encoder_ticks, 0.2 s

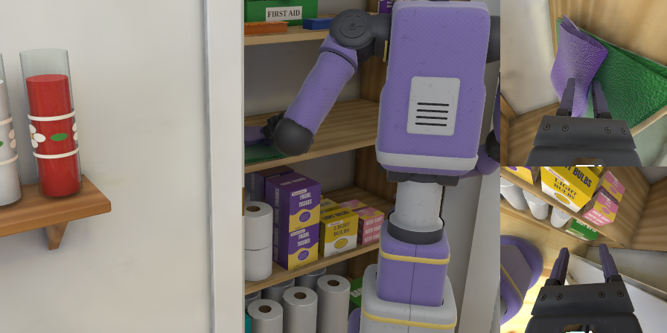R joints 17 10 -61 62 -5 -21 -13, 323 28 729, 54 41 -74, 84 -24 48, 46. L joints -33 24 17 124 -21 -53 -28, 261 387 921, 62 61 -50, -35 -35 -87, 26. Torso joints 436. Camera -1143 121 1357, 92 20 -34, 22 -98 0
2241,2160,1355,2749,1990,1805,1901,46,1676,2322,2236,3456,1807,1441,1734,26,436

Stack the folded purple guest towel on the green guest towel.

2240,2161,1356,2750,1989,1804,1901,46,1656,2305,2233,3481,1790,1438,1736,26,436
